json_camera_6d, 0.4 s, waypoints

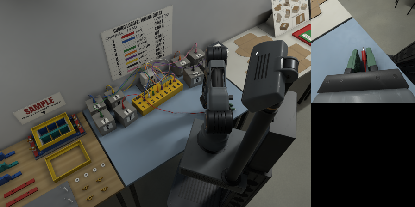R 467 29 1506, 88 22 42, 10 78 -62, 20. Base. Camera 1242, -4 -62 -78
{"arm": {"position": [0.467, 0.029, 1.506], "rotation": [0.461, -0.588, -0.665, 0.098, 0.778, -0.620], "gripper": 0.020}, "base": [0.000, 0.000, 0.000]}

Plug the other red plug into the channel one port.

{"arm": {"position": [0.467, 0.029, 1.506], "rotation": [0.462, -0.587, -0.664, 0.098, 0.778, -0.620], "gripper": 0.000}, "base": [0.000, 0.000, 0.000]}
